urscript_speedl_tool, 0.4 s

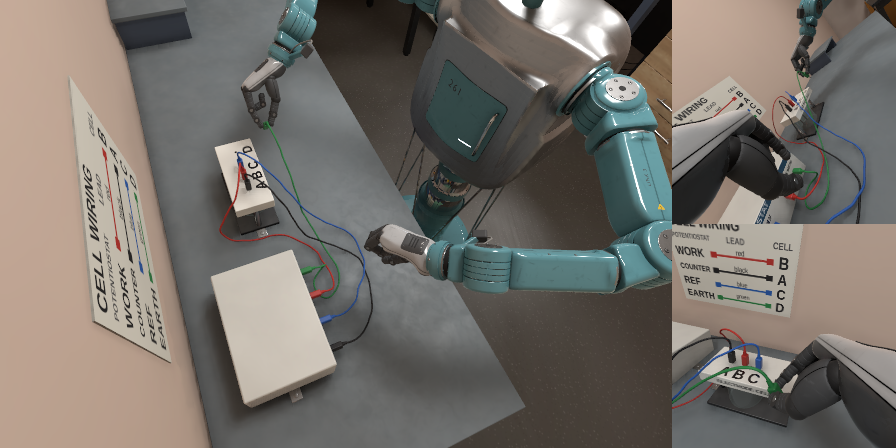R -130 654 650, 13 82 -55, -96 -3 -27, 1, tips 15 35 124, 17 57 125, 7 45 63. L 124 664 319, -30 94 16, 83 34 -45, 13, tips 15 -27 125, 15 -66 125, 7 -44 74. Base. Camera 1711, 5 87 50, 100 -6 0

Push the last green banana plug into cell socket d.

speedl(in_tool([0.012, 0.059, -0.008, -0.02, 0.53, 0.06]), a=5) # right
rq_move(255) # right
set_thumb([0.000, 0.000, 0.000]) # right
set_index([0.000, 0.000, 0.000]) # right
set_middle([0.000, 0.000, 0.000]) # right
speedl(in_tool([0.000, 0.000, 0.000, 0.00, 0.00, 0.00]), a=5) # left
rq_move(221) # left
set_thumb([0.000, 0.000, 0.000]) # left
set_index([0.000, 0.000, 0.000]) # left
set_middle([0.000, 0.000, 0.000]) # left
set_base([0.000, 0.000, 0.000])
